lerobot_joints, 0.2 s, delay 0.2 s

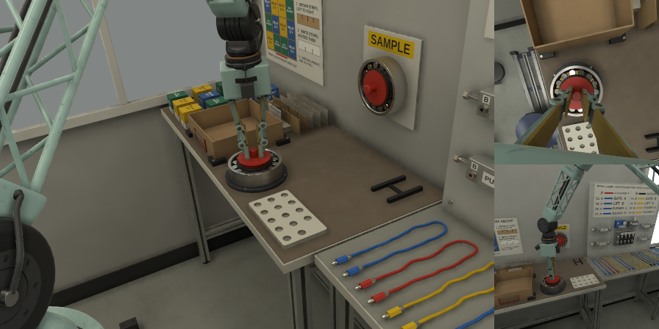R joints -45 45 101 0 34 -25, 587 562 86, 0 0 -100, 94 -34 0, 24. Torso joints 153. Camera 197 -421 646, 30 81 -50, 91 -40 -11
{"j1.pos": -45.2, "j2.pos": 45.0, "j3.pos": 101.1, "j4.pos": 0.1, "j5.pos": 34.1, "j6.pos": -25.1, "grip.pos": 13, "t1.pos": 153.3}

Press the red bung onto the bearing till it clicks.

{"j1.pos": -45.3, "j2.pos": 46.3, "j3.pos": 101.1, "j4.pos": 0.1, "j5.pos": 32.7, "j6.pos": -25.0, "grip.pos": 9, "t1.pos": 153.2}
